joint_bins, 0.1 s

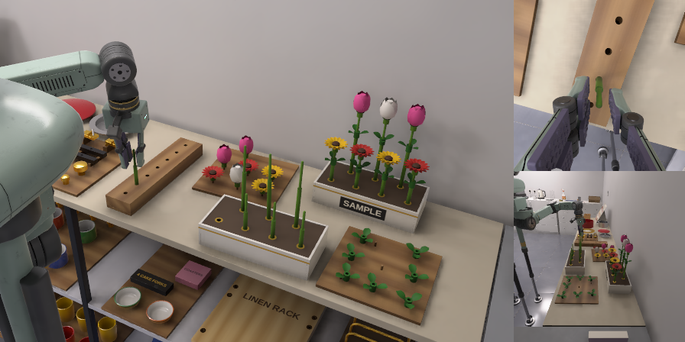R joints -69 100 74 119 80 95 116, 660 60 113, 13 3 -99, 20 -98 0, 20. Torso joints 602. Base. Camera -257 -557 799, 79 27 -55, 35 -94 4

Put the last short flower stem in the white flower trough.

128 128 128 128 128 128 128 42 128 128 128 128
